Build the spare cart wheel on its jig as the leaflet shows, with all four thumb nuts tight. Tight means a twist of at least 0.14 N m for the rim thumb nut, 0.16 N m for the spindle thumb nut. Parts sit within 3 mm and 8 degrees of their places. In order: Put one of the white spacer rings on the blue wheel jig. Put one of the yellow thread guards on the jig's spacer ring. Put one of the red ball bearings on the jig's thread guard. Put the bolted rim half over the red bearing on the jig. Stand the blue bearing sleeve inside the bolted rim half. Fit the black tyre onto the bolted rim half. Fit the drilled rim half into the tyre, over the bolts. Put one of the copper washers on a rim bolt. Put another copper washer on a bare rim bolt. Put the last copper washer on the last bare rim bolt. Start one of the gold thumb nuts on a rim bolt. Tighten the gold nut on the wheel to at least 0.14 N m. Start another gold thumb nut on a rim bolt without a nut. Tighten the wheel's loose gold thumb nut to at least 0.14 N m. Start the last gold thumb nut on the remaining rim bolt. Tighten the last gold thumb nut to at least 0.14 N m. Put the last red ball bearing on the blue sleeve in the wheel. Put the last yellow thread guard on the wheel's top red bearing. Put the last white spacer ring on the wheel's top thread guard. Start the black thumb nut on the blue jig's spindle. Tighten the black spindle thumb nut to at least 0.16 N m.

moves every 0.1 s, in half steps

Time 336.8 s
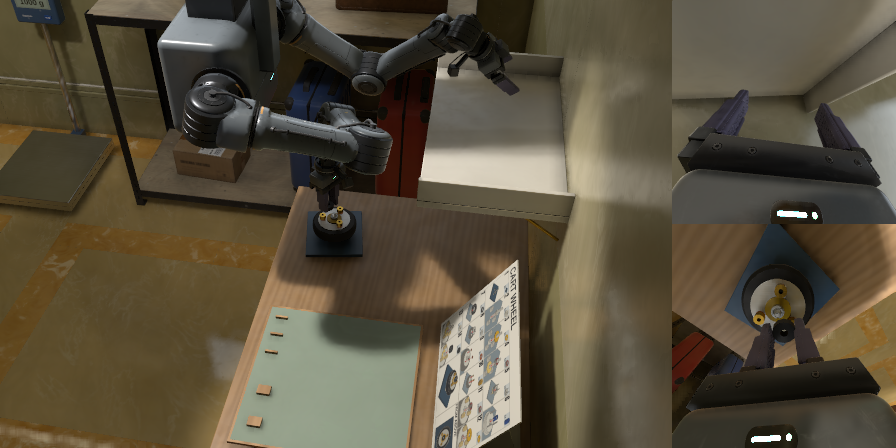C544 R493841622500600500433500426030e516743559 L612755649565571526496469595094e524771680

hold
R508504498
R518510496
R519514494
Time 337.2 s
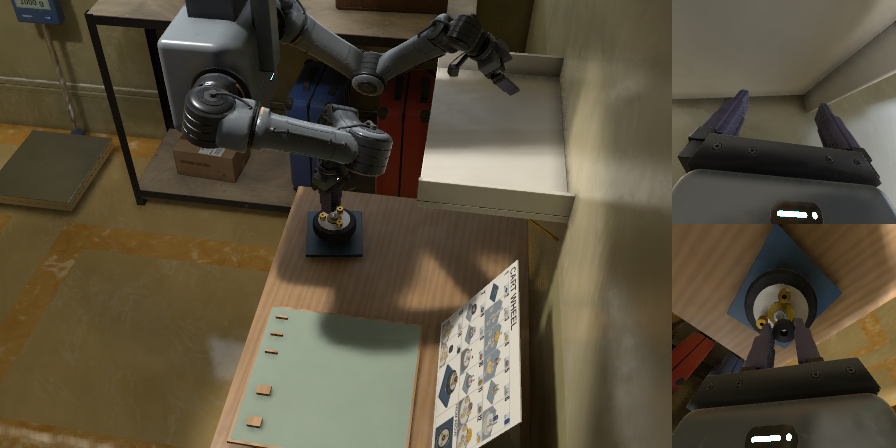C544 R495842622500600500433500426030e516743558 L612755649565571526496469595094e524771680

R515516497
R508514498
R503512499
R500508500
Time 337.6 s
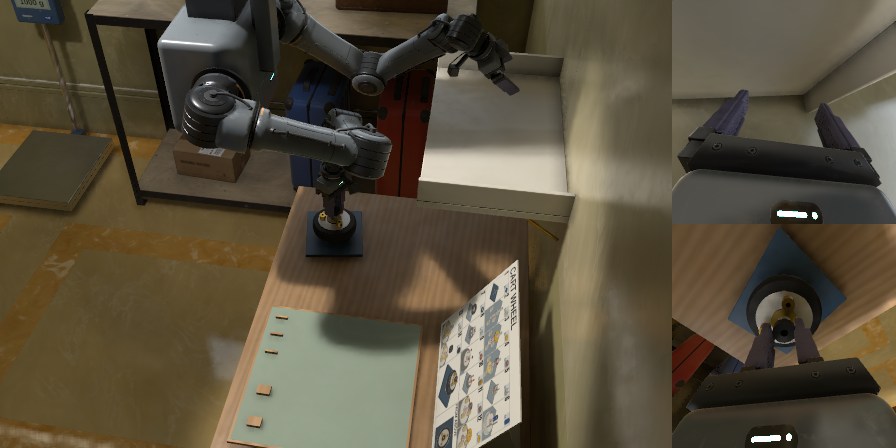C544 R497845621500600500433500426030e515744557 L612755649565571526496469595094e524771680

hold
hold
R500502500500516500500
R500504500500538500500
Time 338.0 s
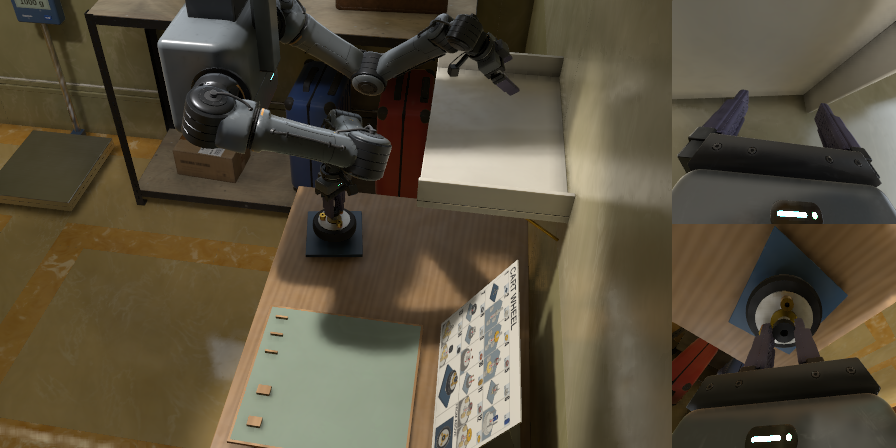C544 R497846621500600500426500432030e515745557 L612755649565571526496469595094e524771680

R500502500500566500500
R500502500500592500500e492522494
R500502500500604500500e498506499
R500502500500606500500e500502500
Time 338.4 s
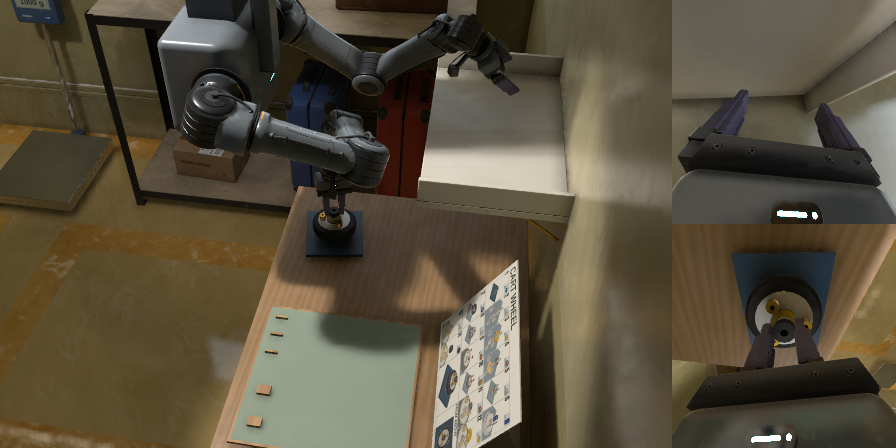C544 R496846621500600500400500494030e514749556 L612755649565571526496469595094e524771680

R500502500500606500500e499500502
R502502501500606500500e498504499
R502502501500604500500e499502502
R502502501500602500500e497508496
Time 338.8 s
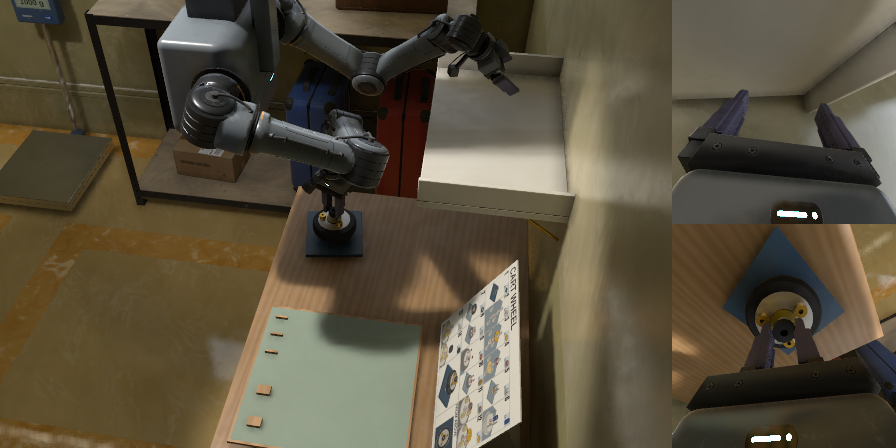C544 R496846621500600500420500560030e514749556 L612755649565571526496469595094e524771680

R502502501500594500500
R503502499500580500500
R503502499500548500500
hold
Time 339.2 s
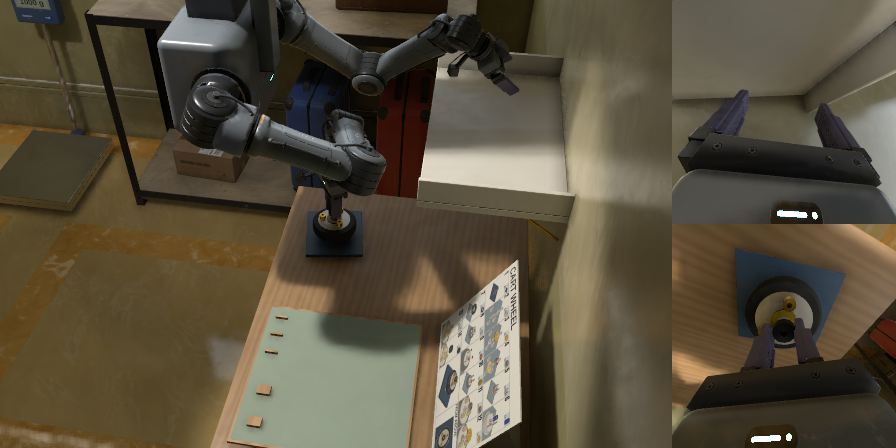C544 R496846621500600500466500594030e512753554 L612755649565571526496469595094e524771680

hold
hold
R500500500
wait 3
R500500500500500500514
R500500500500500500512
hold
hold
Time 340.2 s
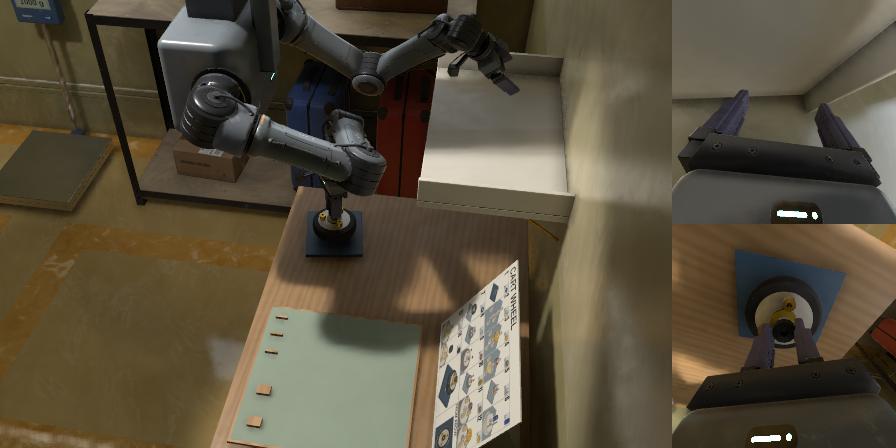C544 R496846621500600500466500594034e512753554 L612755649565571526496469595094e524771680

hold
hold
hold
hold
R502498501500484500500
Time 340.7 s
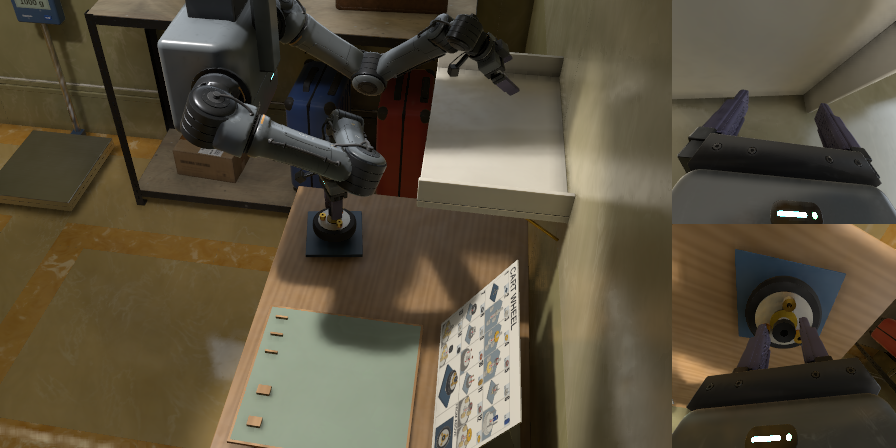C544 R496846621500600500466500594042e512753554 L612755649565571526496469595094e524771680

R502498501500444500500
R500500500500410500500
R500500500500398500500e513466514
R500500500500398500500
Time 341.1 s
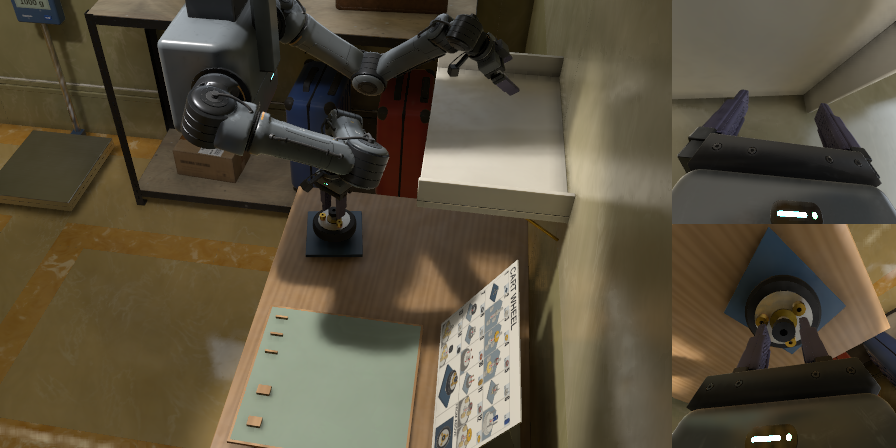C544 R496846621500600500419500559042e514748556 L612755649565571526496469595094e524771680

R500500500500398500500
R500500500500396500500e511464517
R500500500500396500500
R500498500500398500500
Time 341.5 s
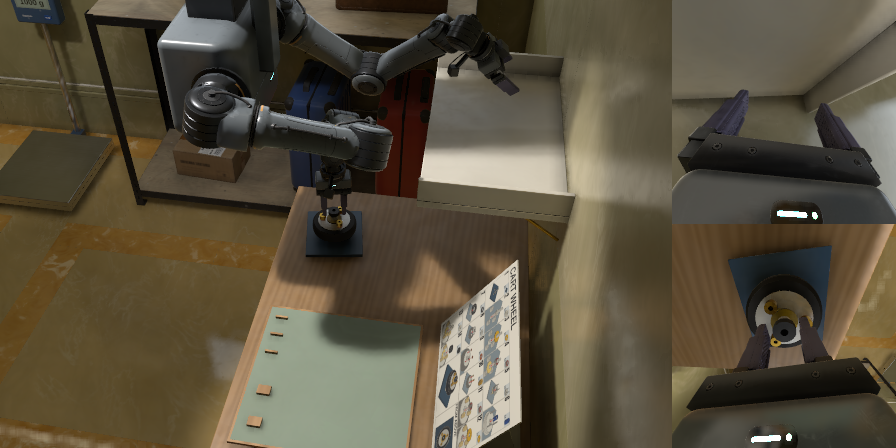C544 R497846621500600500401500484042e516741560 L612755649565571526496469595094e524771680

R500498500500398500500e503484511
R500500500500398500500
R500500500500398500500e501496503
R500500500500398500500e500502496
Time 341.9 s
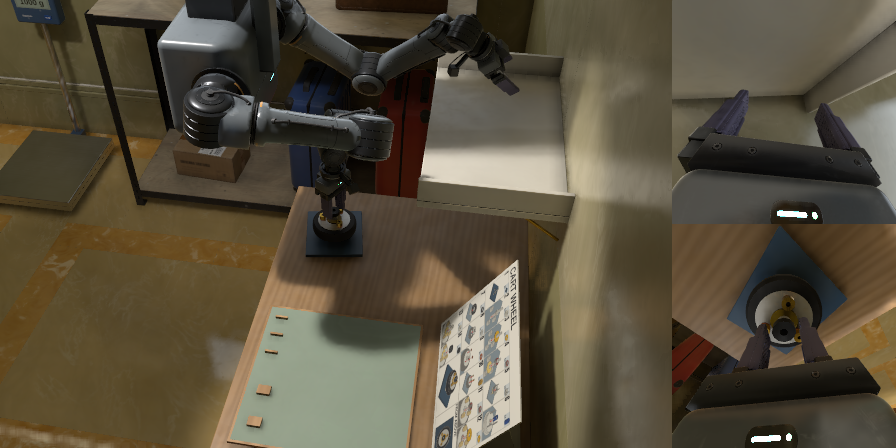C544 R496845621500600500441500419042e517738562 L612755649565571526496469595094e524771680

R500500500500398500500e499504497
R501500498500396500500e499504497
R500500500500398500500e500500500
R500500500500398500500e499500502
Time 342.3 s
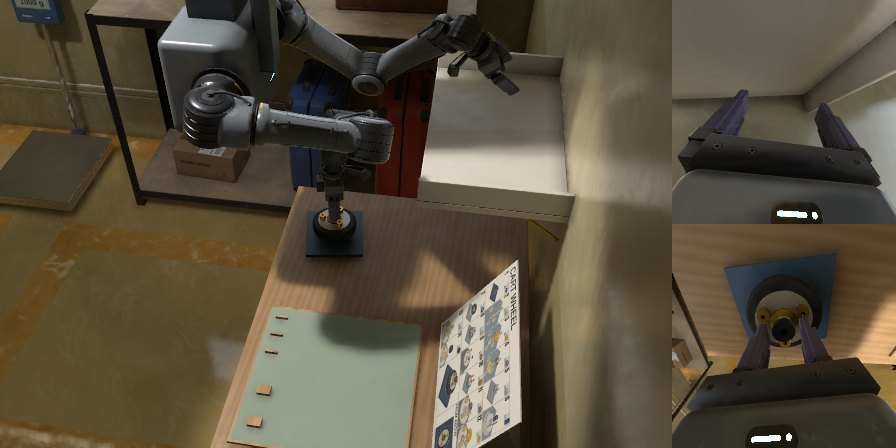C544 R497846621500600500506500400042e517738561 L612755649565571526496469595094e524771680

R500500500500396500500e499500502
R500502500500396500500e499506497
R500500500500398500500
R500500500500398500500e500500500
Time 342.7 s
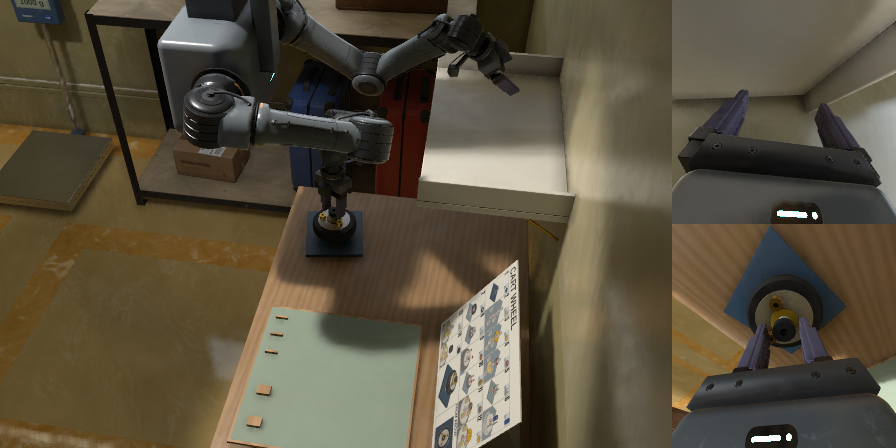C544 R496846621500600500581500441042e517737562 L612755649565571526496469595094e524771680

R502500501500398500500e499504497
R500500500500398500500e499504497
R500500500500396500500e502494501
R498500499500398500500e501498498
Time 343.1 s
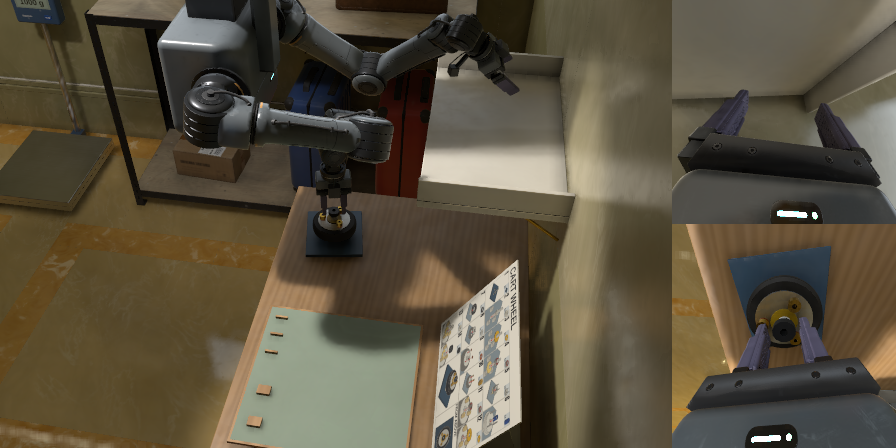C544 R496846622500600500600500506042e517738562 L612755649565571526496469595094e524771680

R500500500500398500500e499504497
R500500500500398500500e500500500
R500500500500398500500e501498498
R500500500500400500500e501498498
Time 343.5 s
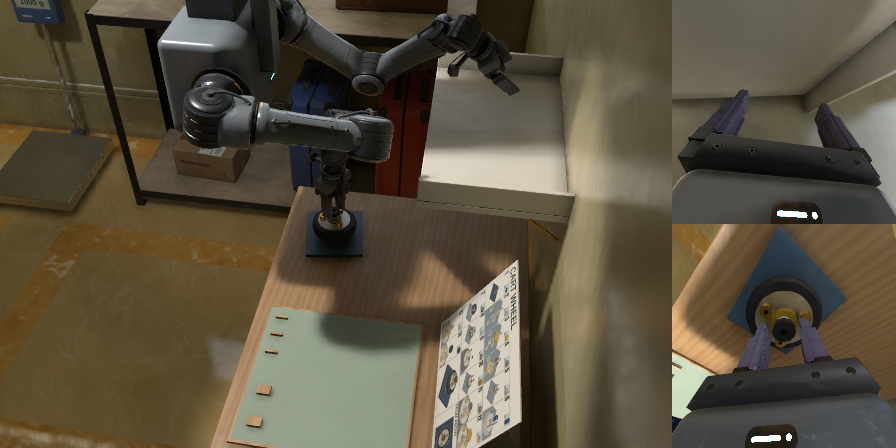C544 R496846621500600500558500581042e517738562 L612755649565571526496469595094e524771680

R500500500500410500500
R500500500500432500500
R500500500500466500500
hold
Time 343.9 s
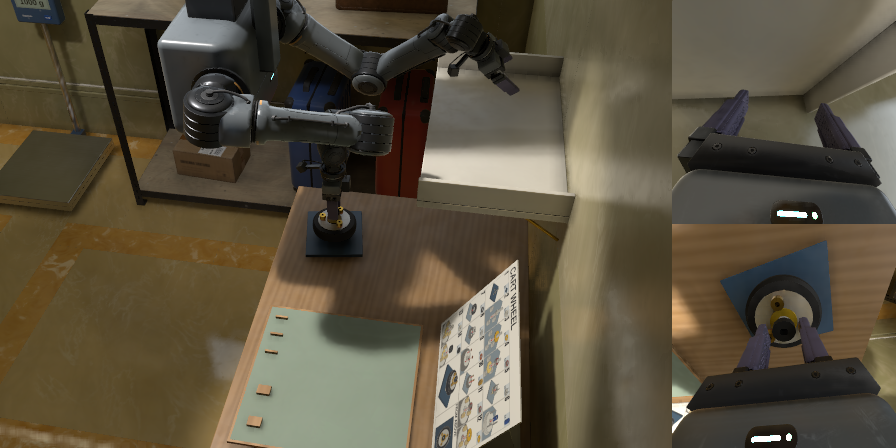C544 R497846621500600500512500599042e518735564 L612755649565571526496469595094e524771680

hold
hold
R502500501500500500460
R501500503500500500460
R499500502500500500460
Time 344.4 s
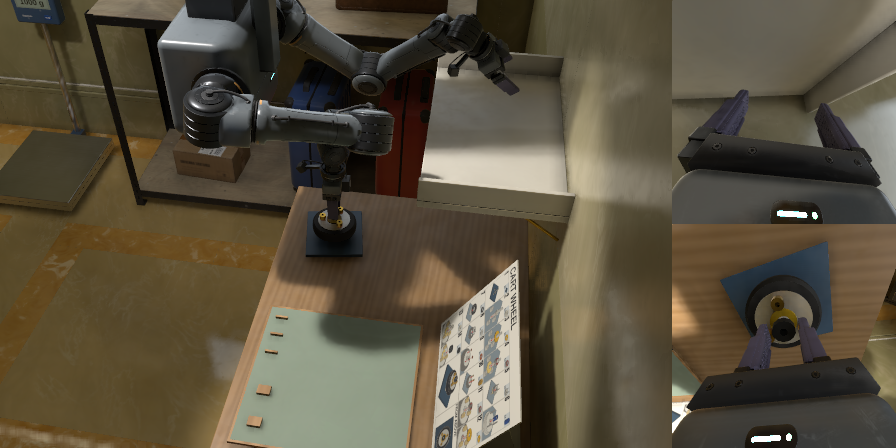C544 R497846622500600500512500599033e518735564 L612755649565571526496469595094e524771680

R500500500500500500460
hold
hold
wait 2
R500500500500506500500
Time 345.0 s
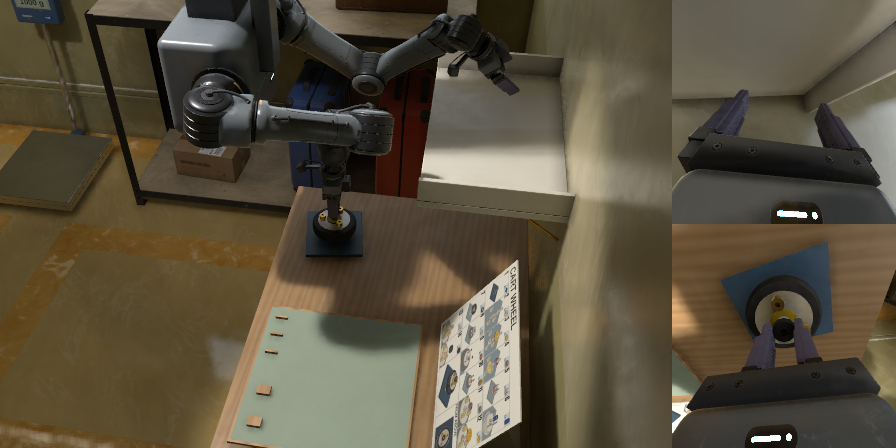C544 R496846621500600500512500599029e518735564 L612755649565571526496469595094e524771680

R500502500500522500500
R500502500500544500500
R500502500500576500500
R500502500500598500500
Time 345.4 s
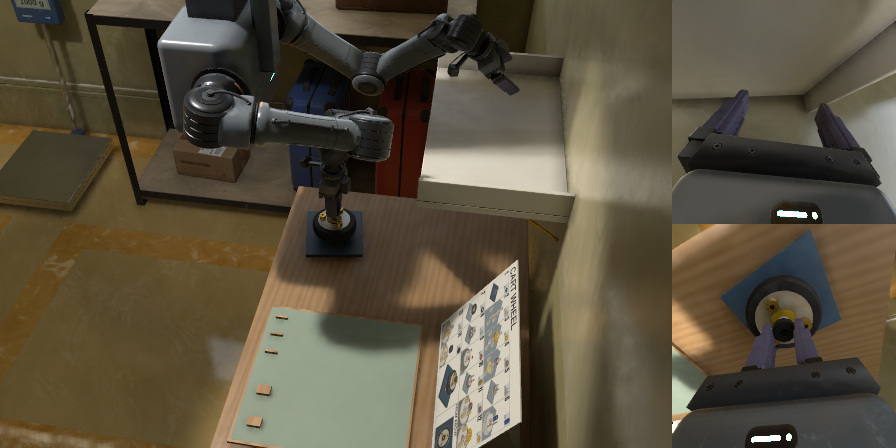C544 R496846621500600500545500589029e517738562 L612755649565571526496469595094e524771680

R500502500500606500500
R500502500500606500500
R500502500500606500500
R500502500500606500500
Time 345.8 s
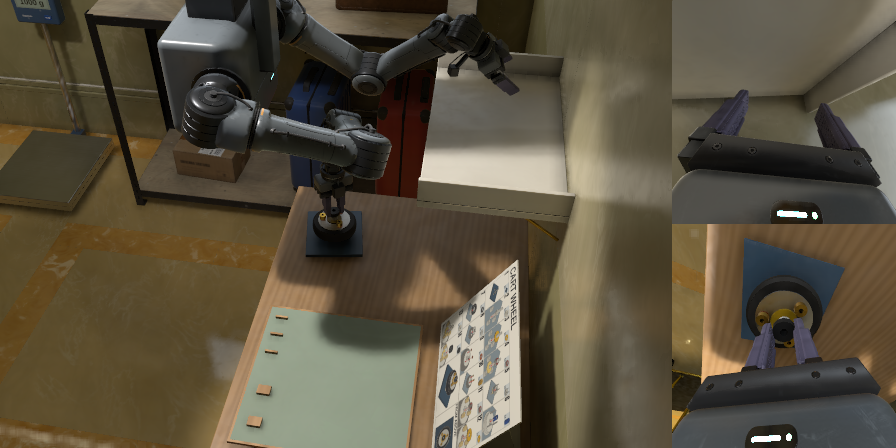C544 R496846621500600500596500530029e515746557 L612755649565571526496469595094e524771680

R500502500500606500500e494518490
R500502500501606498500e497510494
R500502500501606498500e500500500
R500502500500606500500e498504499
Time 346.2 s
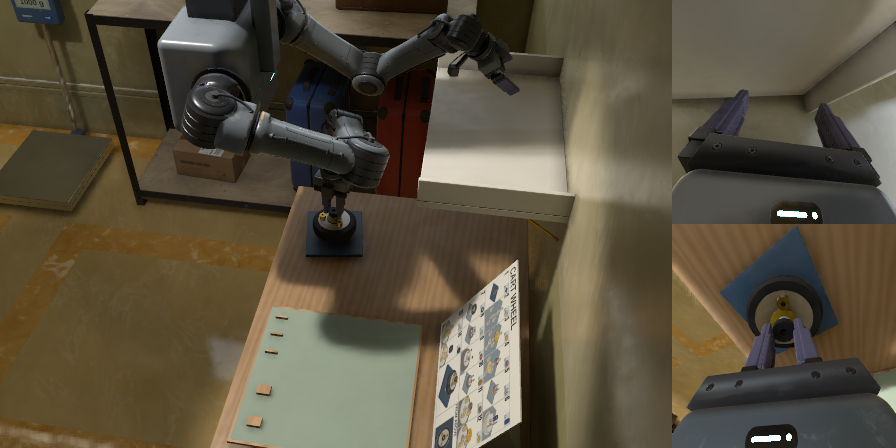C544 R496846621500600500587500451029e514749556 L612755649565571526496469595094e524771680

R500502500500606500500e502496501
R500502500501606498500e502496501
R500502500500606500500e501496503
R500502500500606500500e499502502
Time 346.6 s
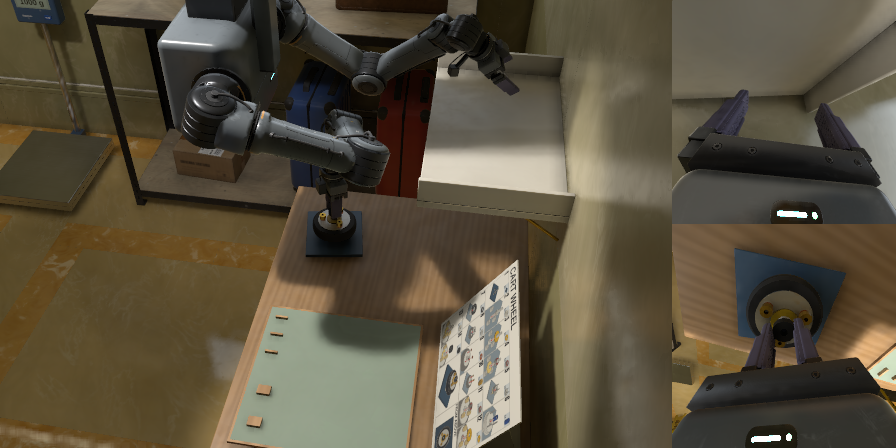C544 R496846621500600500524500403029e514748556 L612755649565571526496469595094e524771680

R500500500500606500500e499502502
R500500500500606500500e498504499
R500500500500606500500e499500502
R500500500500608500500e500502500
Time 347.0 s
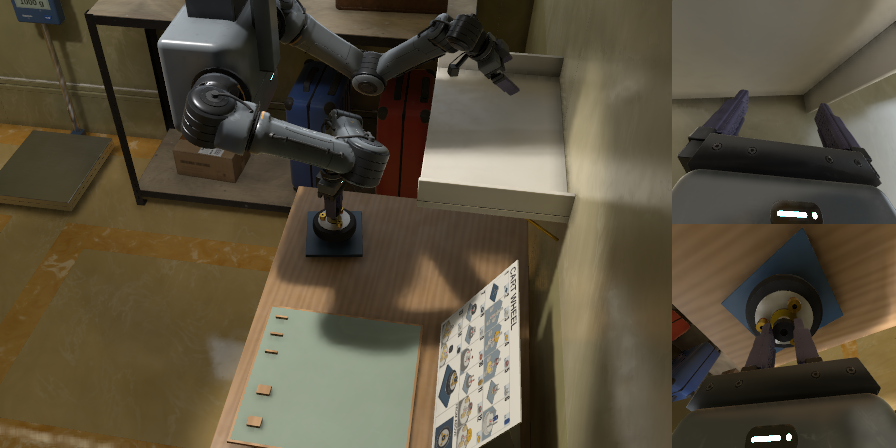C544 R496846621500600500455500410029e514749556 L612755649565571526496469595094e524771680

R500500500500606500500e501500503
R500500500500606500500e498504499
R500500500500606500500e500498500
R500500500500606500500e498502499
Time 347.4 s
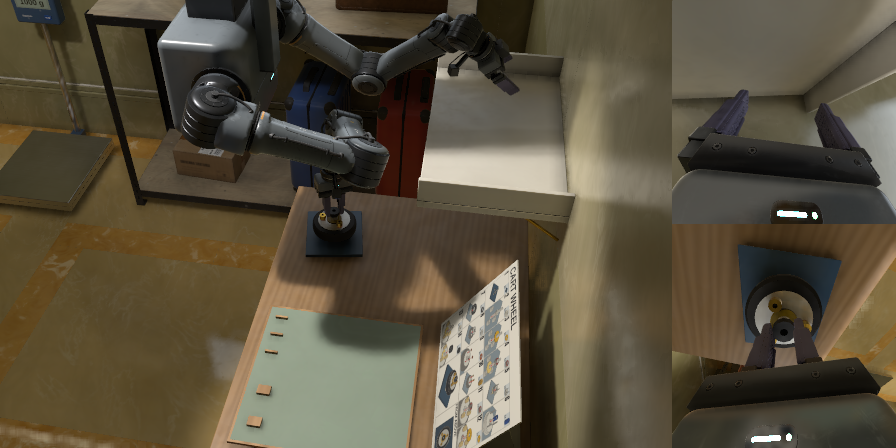C544 R496846621500600500404500471029e514749556 L612755649565571526496469595094e524771680

R500500500500606500500e500500500
R500500500500606500500e501500498
R500500500500606500500e502498501
R500500500501602498500
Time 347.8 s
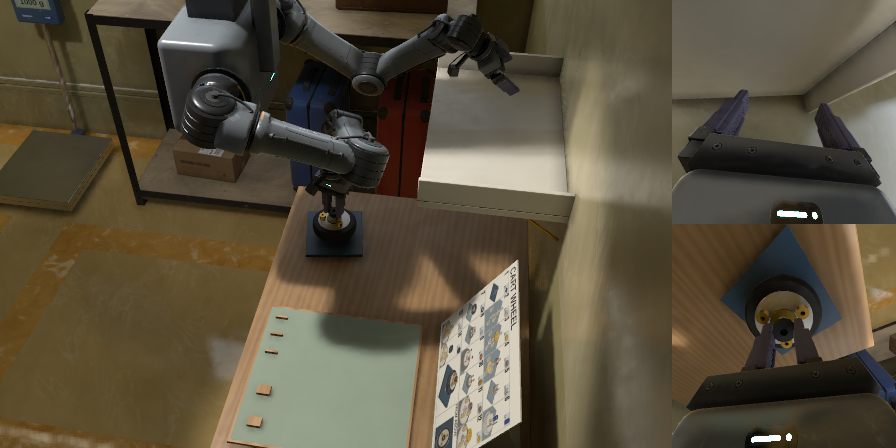C544 R496846621500600500419500558029e514749556 L612755649565571526496469595094e524771680

R500500500500590500500e491520491
R500500500500570500500
R500500500500536500500
hold
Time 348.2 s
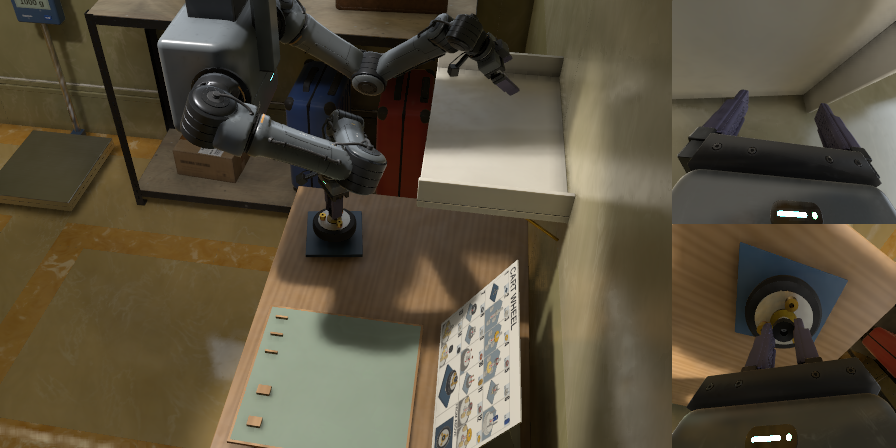C544 R496846621500600500457500590029e512753554 L612755649565571526496469595094e524771680

hold
R500500500500500500514
hold
hold
hold
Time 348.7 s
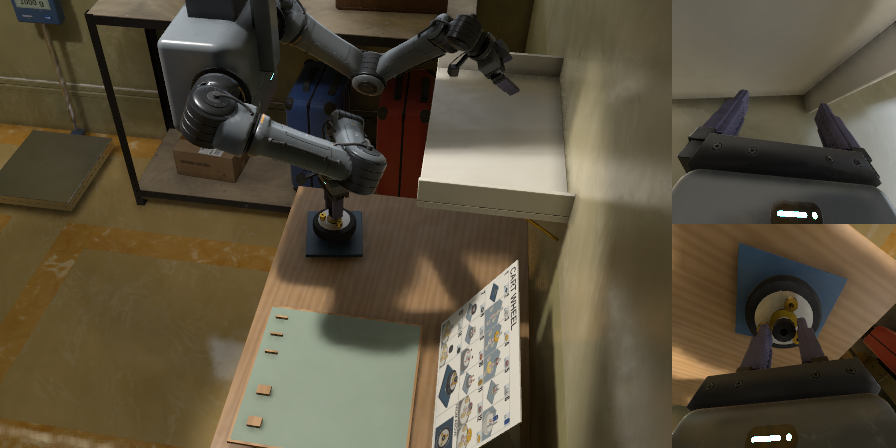C544 R496846621500600500458500591043e512753554 L612755649565571526496469595094e524771680

hold
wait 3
R500500500500498500500
R500498500500462500500
R500498500500418500500e512472511
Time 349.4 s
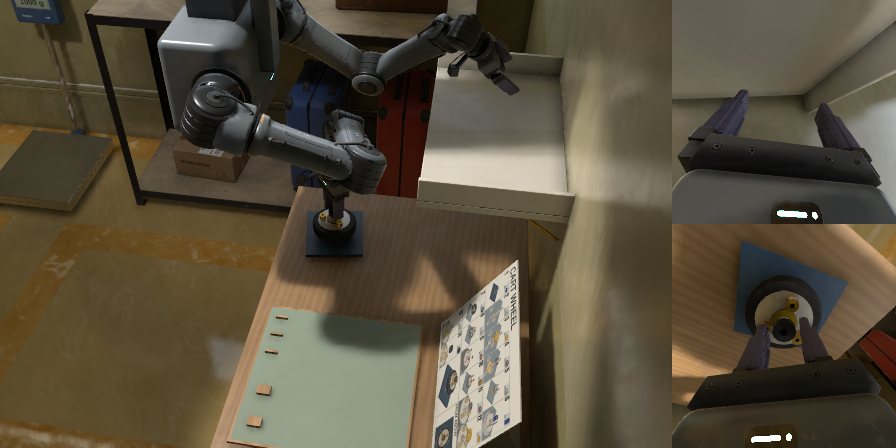C544 R496846621500600500447500585043e513752555 L612755649565571526496469595094e524771680

R499500502500398500500
R502500501500392500500
R500500500500390500500e513460518
R500500500500392500500
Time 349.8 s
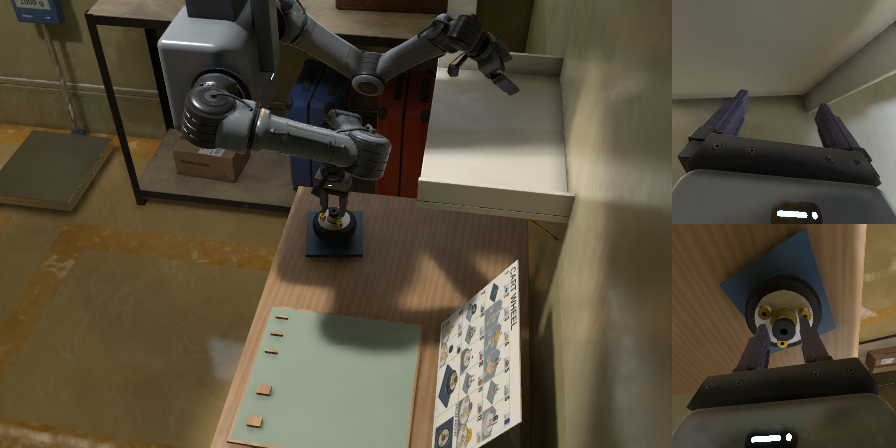C544 R496846622500600500402500520043e516744559 L612755649565571526496469595094e524771680

R500500500500392500500
R500500500500392500500
R501500498500392500500e502486508
R500498500500392500500e500502496
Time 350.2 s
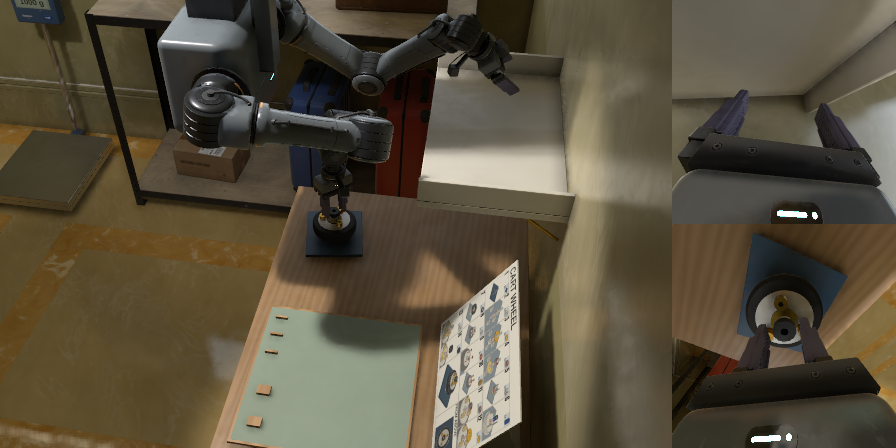C544 R497846622500600500419500442043e517738562 L612755649565571526496469595094e524771680

R500500500500392500500e500500500
R500500500500390500500e499502502
R500500500500390500500e499502502
R500500500500392500500e500500500
